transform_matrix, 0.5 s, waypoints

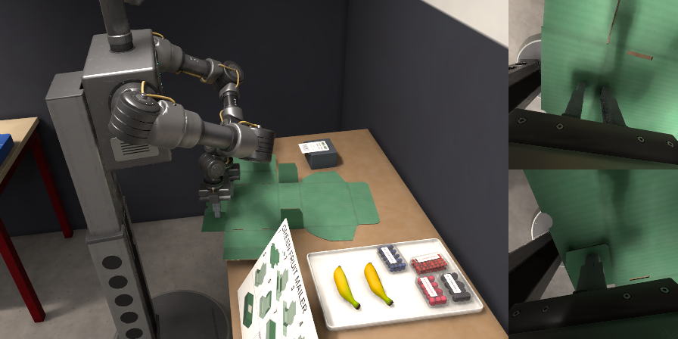R 251 42 806, 0 0 -100, 98 -22 0, 0. L 308 173 795, 0 0 -100, 98 -22 0, 26. Base. Camera 166 -1257 1835, 15 82 -55, 98 -21 -5
right matrix: 0.221 0.975 -0.002 0.251 0.975 -0.221 -0.002 0.042 -0.002 -0.002 -1.000 0.806; gripper: 0.000
left matrix: 0.221 0.975 0.005 0.308 0.975 -0.221 0.005 0.173 0.006 0.004 -1.000 0.795; gripper: 0.026
base: 0.000 0.000 0.000

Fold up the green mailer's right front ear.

right matrix: 0.221 0.975 -0.002 0.250 0.975 -0.221 -0.001 0.036 -0.001 -0.002 -1.000 0.824
left matrix: 0.220 0.976 0.003 0.308 0.976 -0.220 -0.001 0.172 0.000 0.003 -1.000 0.790
